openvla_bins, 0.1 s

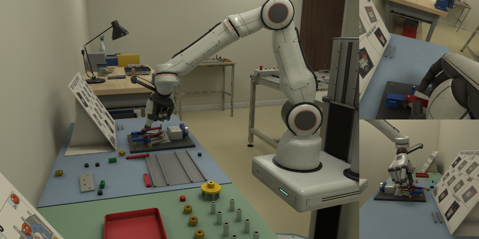R -132 35 1299, -30 91 28, 7 -27 96, 10, tips 24 44 154, 25 89 157, 9 62 99, -14 58 87, -31 57 78. Base. Camera 1264, -2 -96 -28

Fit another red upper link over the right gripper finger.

131 127 128 128 130 121 20 128 128 128 128 128 128 128 128 129 128 127 132 128 129 129 128 128 128
